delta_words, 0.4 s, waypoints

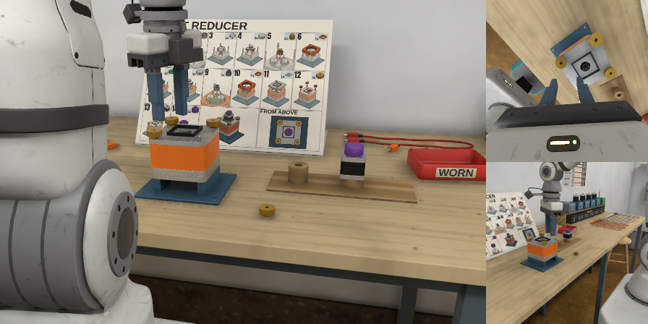R -118 181 720, 0 100 0, 66 0 75, 36. Base. Camera 334, 0 35 94, 100 1 0

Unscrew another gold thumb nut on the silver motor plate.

R left 28 down 6 away 13 cw 22
